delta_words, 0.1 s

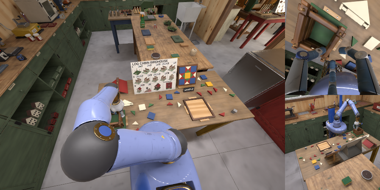R -163 626 285, -3 100 -3, 99 3 16, 40, tips 0 -28 147, 24 14 146, -24 14 147. Base. Head -8 55. Camera 769, 0 82 57, 100 0 0

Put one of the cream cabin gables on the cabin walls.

R right 1 up 17 tipaway 0 open 1t500499499i500500500m501500500 E500500
